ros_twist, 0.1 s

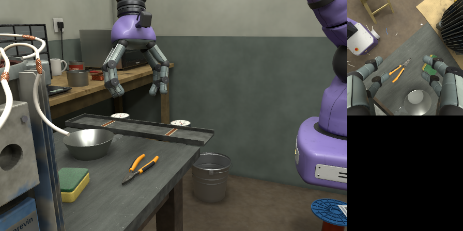R 490 295 215, -17 24 -96, 64 77 8, 77, tips 18 -51 148, 18 42 147, -18 42 147, -18 -42 147. Camera 162 848 348, 39 -88 -29, -92 -40 -1

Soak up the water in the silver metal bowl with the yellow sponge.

twist: {linear: {x: 0.149, y: 0.075, z: -0.131}, angular: {x: 0.21, y: 0.38, z: -0.95}}
gripper: {position: 0.086}
thumb: {thumb_x: 0.000, thumb_y: 0.000, thumb_z: 0.000}
index: {index_x: 0.000, index_y: 0.059, index_z: -0.001}
middle: {middle_x: 0.000, middle_y: 0.059, middle_z: -0.001}
ring: {ring_x: 0.000, ring_y: -0.049, ring_z: -0.001}
